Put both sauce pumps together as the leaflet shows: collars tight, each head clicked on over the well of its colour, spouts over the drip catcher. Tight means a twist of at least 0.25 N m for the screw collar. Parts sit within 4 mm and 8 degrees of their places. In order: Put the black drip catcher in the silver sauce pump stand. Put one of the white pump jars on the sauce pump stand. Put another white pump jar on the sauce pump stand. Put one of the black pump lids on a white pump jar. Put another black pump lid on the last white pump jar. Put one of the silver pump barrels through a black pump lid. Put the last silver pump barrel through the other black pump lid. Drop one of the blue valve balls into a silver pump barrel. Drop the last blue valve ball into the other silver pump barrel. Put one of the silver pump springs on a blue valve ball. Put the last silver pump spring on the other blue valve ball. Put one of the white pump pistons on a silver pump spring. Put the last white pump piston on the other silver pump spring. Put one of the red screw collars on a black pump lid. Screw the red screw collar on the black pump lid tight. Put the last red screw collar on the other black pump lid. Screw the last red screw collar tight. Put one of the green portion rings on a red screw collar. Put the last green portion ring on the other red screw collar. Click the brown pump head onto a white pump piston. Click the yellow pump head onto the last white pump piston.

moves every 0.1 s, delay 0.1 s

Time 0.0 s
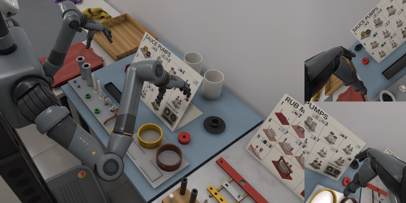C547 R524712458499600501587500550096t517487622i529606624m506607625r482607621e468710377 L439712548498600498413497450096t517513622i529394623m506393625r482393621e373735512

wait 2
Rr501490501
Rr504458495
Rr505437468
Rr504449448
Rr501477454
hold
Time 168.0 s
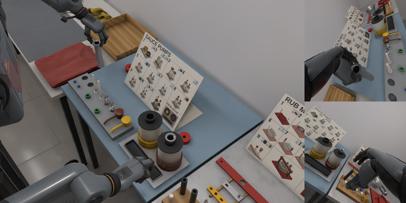C547 R493710367528593525571462559070t517503624i527590625m506590625r487540567e385659301 L441705542498600500404497528033t517479623i526429625m506430625r486457556e348609537

L524481469499503500500
L524481467500503500500e511506504
L524481466500503500500
L524480466500504500500
L523481466499504500500
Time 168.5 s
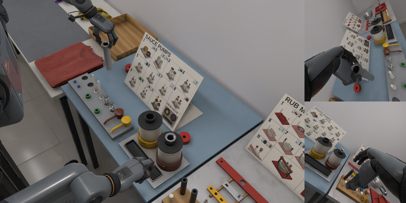C547 R493710367528593525571462559070t517503624i527590625m506590625r487540567e385659301 L453696527497600501406497533033t517479623i526429625m506430625r486457556e352612539

L524481466499503500500
L523482466500503500500
L524482465500503500500
L524484465500504500500
L523486466
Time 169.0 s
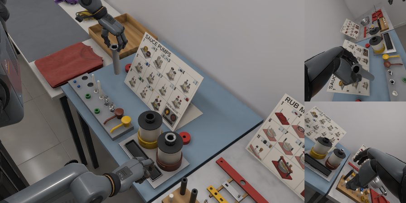C547 R493710367528593525571462559070t517503624i527590625m506590625r487540567e385659301 L467686506497600501408497540033t517479623i526429625m506430625r486457556e366620543

L516491475500502499500
L509495485
L505498491
L504498491
L505498491
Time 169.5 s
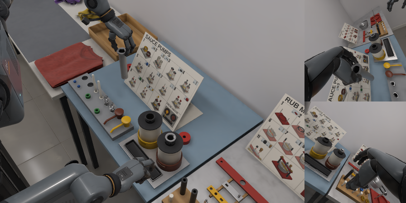C547 R493710367528593525571462559070t517503624i527590625m506590625r487540567e385659301 L473683497498600501409497542033t517479623i526429625m506430625r486457556e373623543

L506498490e510498499
L506499488500501501500e513481498
L506498489e517464495
L506497489499500500500e517457492
L505497491499499499500e517456489
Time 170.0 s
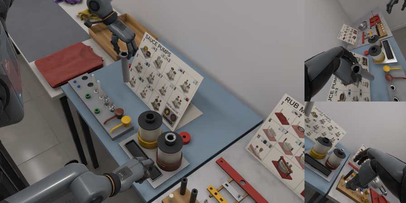C547 R493710367528593525571462559070t517503624i527590625m506590625r487540567e385659301 L476682491497600501410497543033t517479623i526429625m506430625r486457556e380616542

L505498491e517463488
L506499492e517470488
L506500491e516477488
L506499490501500500500e515480489
L506499490e515483489
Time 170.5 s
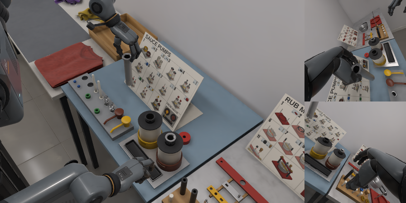C547 R493710367528593525571462559070t517503624i527590625m506590625r487540567e385659301 L480682486497600500410498542033t517479623i526429625m506430625r486457556e391596535

L509499483e522477482
L515499472e534471471
L520499464
L523500461
L523500461
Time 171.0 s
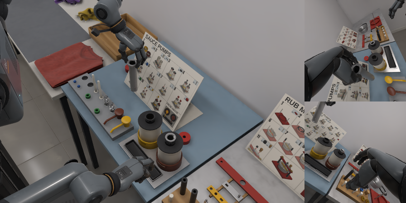C547 R493709367528593525571462559070t517503624i527590625m506590625r487540567e385659301 L486682475497600500410497542033t517479623i526429625m506430624r486457556e404585524

L522499461500500500500
L520500464
L519501467
L514502474
L508503484
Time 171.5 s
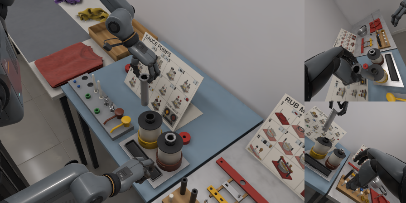C547 R493710367528593525571462559070t517503624i527590625m506590625r487540567e385659301 L499682453496600501410496542033t517479623i526429625m506430624r486457556e422580502

L504504492
L502505496
L501506497t504475493i499514496
L501506497
L502507496e505501491
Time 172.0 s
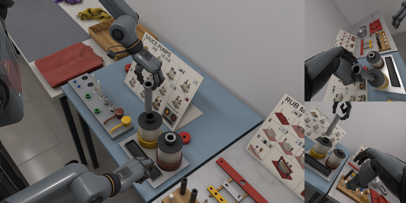C547 R493710367528593525571462559070t517503624i527590625m506590625r487540567e385659301 L501685449497600501410497542033t517479623i526429625m506430624r486457556e425582498

L502507496
L501507496
L501505497
hold
L500501500
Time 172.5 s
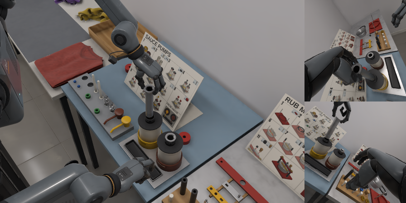C547 R493710367528593525571462559070t517503624i527590625m506590625r487540567e385659301 L502689447497600501410497542033t518479623i526429625m506431624r486457556e427582496

hold
hold
hold
hold
L500501500
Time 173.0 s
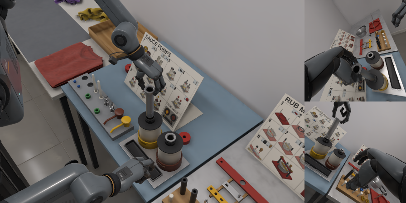C547 R493710367528593525571462559070t517503624i527590625m506590625r487540567e385659301 L502689447497600501410497542033t518479623i526429625m506431624r486457556e427583496

L500502500
L500502500
L500503500
L500504500
L499504500t502475493
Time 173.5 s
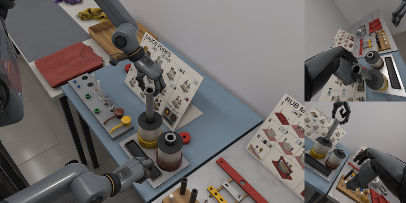C547 R493710367528593525571462559070t517503624i527590625m506590625r487540567e385659301 L502691447497600501410497542033t518479623i526429625m506431624r486457556e428584495

L499503500
L499504500
L500505500
L500507500
L500508500
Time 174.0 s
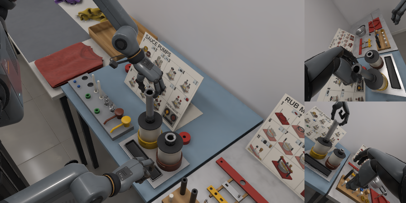C547 R493710367528593525571462559070t517503624i527590625m506590625r487540567e385659301 L502693447497600501409497542033t517479623i526429625m506430624r486457556e429585495

L499508500
L499507500
L500506500
L500504500
hold
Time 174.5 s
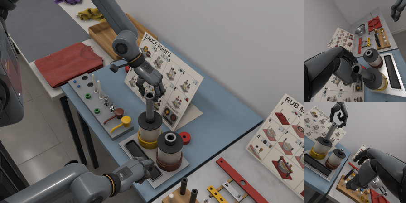C547 R493710367528593525571462559070t517503624i527590625m506590625r487540567e385659301 L502697447497600501410497542033t517479623i526429625m506430624r486457556e430588495

hold
hold
L499504500
L499509500
L500514500
L501516500
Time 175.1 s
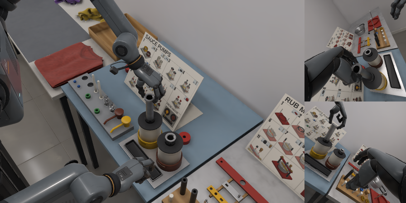C547 R493710367528593525571462559070t517503624i527590625m506590625r487540567e385659301 L502701447497600501410497542033t517479623i526429625m506430624r486457556e432590495

L499519500t501475493m500512495
L499519500
L499520500e506516502
L500520500
L500520501
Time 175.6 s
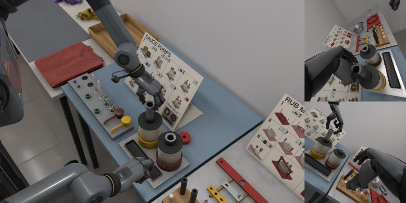C547 R493710367528593525571462559070t517503624i527590625m506590625r487540567e385659301 L502712447497600501410497543033t516479623i526430625m506430624r486457556e435599495

L500519500e504519504
L500519500
L500519500
L501514500
L500510500
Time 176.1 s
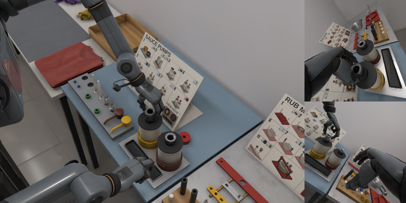C547 R493710367528593525571462559070t517503624i527590625m506590625r487540567e385659301 L503722447497600501410497542033t516479623i526430625m506430624r486457556e437608496

L499507500
L499506500t504475494m500512496
L499506501
L500506501
L500505500
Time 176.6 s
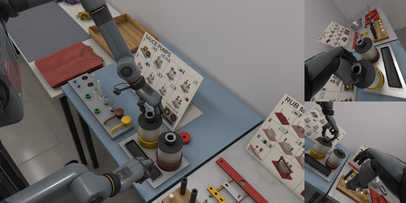C547 R493710367528593525571462559070t517503624i527590625m506590625r487540567e385659301 L502726447497600501409497542033t517480624i526430625m506431624r486457556e438611497

L499505500
hold
hold
Lt502479495i499510498m500508498
Lt500493499i500503499m500503499
Lt500501500i500499500m500499500
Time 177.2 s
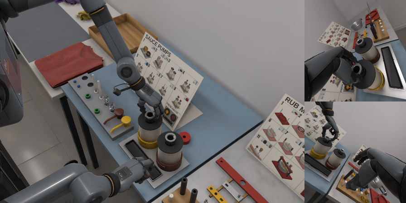C547 R493710367528593525571462559070t517503624i527590625m506590625r487540567e385659301 L503726447498600501409498542034t517481624i526430624m506431623r486457556e438612497

Lt500501500i500499500
Lt500501500i500498500m500498501
Lt500501500i500497500m500497501
Lt500504500i501494500m500492502r500501502
Lt500509499i501489500m500483502r500501505
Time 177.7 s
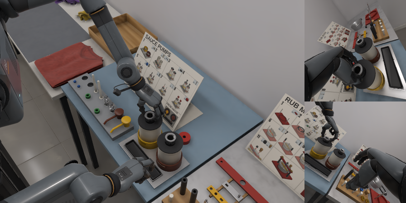C547 R493710367528593525571462559070t517503624i527590625m506590625r487540567e385659301 L503726447498600501409498542040t517484624i526426624m506431622r486458557e438612497

Li501489500m500479502r500502506
Lt500505500m500490501r500502506
L500500500i500497500m500498500r500501505
Lm500502500r500500504
Lt500499500m500502500
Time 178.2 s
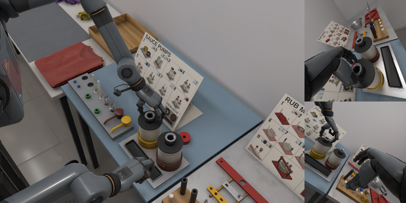C547 R493710367528593525571462559070t517503624i527590625m506590625r487540567e385659301 L502727447497600501410497542061t517492624i527415625m506414624r487460565e438613497

hold
hold
L500497500
L500493500
L500489500
L499487500
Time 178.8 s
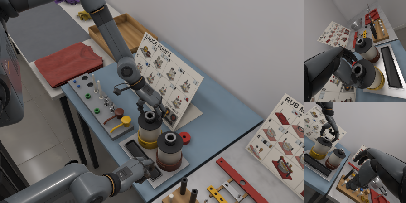C547 R493710367528593525571462559070t517503624i527590625m506590625r487540567e385659301 L502724447497600501410497542060t517491624i527415625m506415625r487460566e438610497

L500486500
L500486501
L500486501
L500486500
L499488499
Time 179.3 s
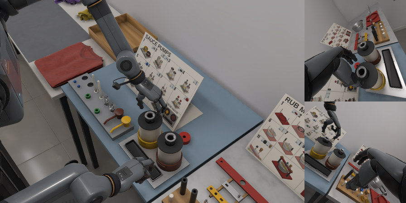C547 R493710367528593525571462559070t517503624i527590625m506590625r487540567e385659301 L502717447497600501409497542060t517491624i527415625m506415625r487460566e436603497

L499491500
hold
hold
hold
hold
L500499500e499502504
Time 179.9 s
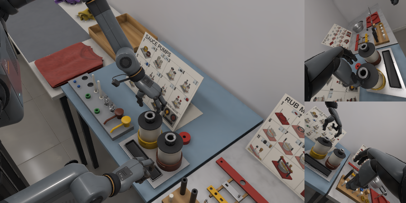C547 R493710367528593525571462559070t517503624i527590625m506590625r487540567e385659301 L502715447497600501410497542060t517491624i527415625m506415625r487460566e436601496

Le498504508
Le497507511
Le497509512
Le496510514
Le495513515
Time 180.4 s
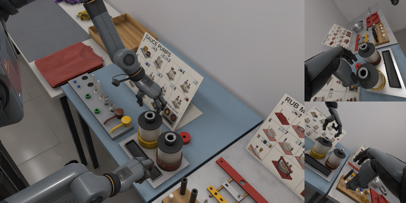C547 R493710367528593525571462559070t517503624i527590625m506590625r487540567e385659301 L502714447497600501409497542060t517491624i527415625m506415625r487460566e434605502

Le494516517
Le493519519
Le492523520
Le491528520
Le489531520
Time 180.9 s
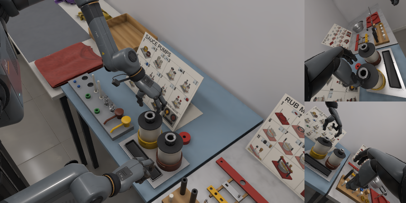C547 R493710367528593525571462559070t517503624i527590625m506590625r487540567e385659301 L502714447497600500409497542060t517491624i527415625m506415625r487460566e430616512

L500500500e487536518
Le486540516
Le485542513
Le484545509
Le483548505
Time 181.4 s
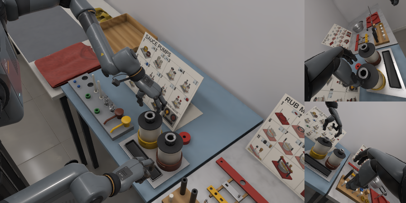C547 R493710367528593525571462559070t517503624i527590625m506590625r487540567e385659301 L502714447497600501410497542060t517491624i527415625m506415625r487460566e422637520

Le482548500
Le481549495
Le481549489
Le485539488
hold
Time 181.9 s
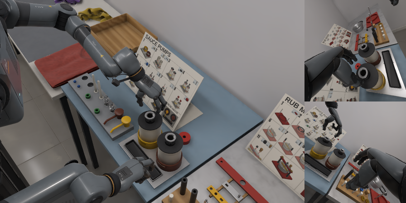C547 R493710367528593525571462559070t517503624i527590625m506590625r487540567e385659301 L502714447497600500410497543060t517491624i527415625m506415625r487460566e413661517

hold
hold
L494500508i500501500
L487499516t500498500i500502500m500502500
L478499525t500495500i500503500m500503500
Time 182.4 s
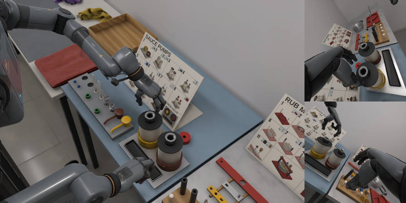C547 R494710367528593525571462559070t517503624i527590625m506590625r487540567e385659301 L501714449497600501409497542060t517491624i527415625m506415625r487460566e412662517

L472500532t500498500m500502500
L471500535t500496500i500503500m500502500
L471499534t500490499i500506500m500505499r500500497
L472499533t500498500i500501500m500502500r500500501
L472499533t500492500i500505500m500505500r500500499
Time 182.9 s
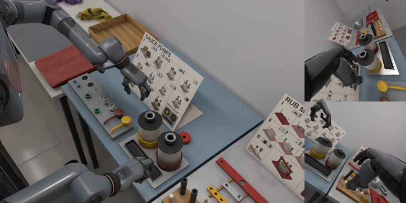C547 R493710367528593525571462559070t517503624i527590625m506590625r487540567e385659301 L486714466498600501409498542046t517483623i526421625m506420624r487460565e395659530

L472500534t500503500i500499500m500500501r500500502
L471500533t500502500i500501500m500501500
L470500533
L471500534t500501500
L471500533t500495500i500502500m500503500r500500499
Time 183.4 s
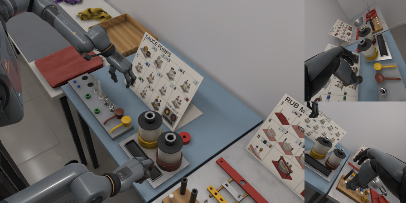C547 R493710367528593525571462559070t517503624i527590625m506590625r487540567e385659301 L469714486498600501410498542046t517484623i526422625m506422624r487460567e372646540

L470500532t500498500m500502500r500501500e469465507
L469502531t500495500i500503500m500502500r500500499
L467504531t501489498i500506499m500506498r500500497
L466504529t500499500i500501500m500501500r500499500
L466504528t500495500i500503500m500504500r500500499
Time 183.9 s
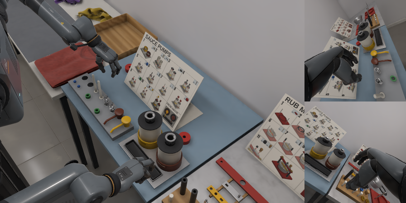C547 R493710367528593525571462559070t517503624i527590625m506590625r487540567e385658301 L452715503497600501409497542032t518475623i526427624m506427623r487460565e356627542

L465506526500501500500t499506501i500499501m500498501r500500502
L464508525500502500500t500504500m500499500
L463509523t500504500i500499500
L463510521500501501500m500500501
L468509518
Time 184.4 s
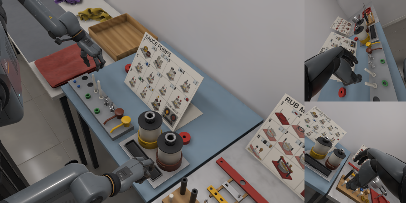C547 R493710367528593525571462559070t517503624i527590625m506590625r487540567e385658301 L432719516498600501410498544038t517480623i526426625m506426624r487460567e348610538

L473507515500501500500m500501500
L476506513
L477507513500501501500
Re500501500 L477508513e497494497
L477508513499502501500
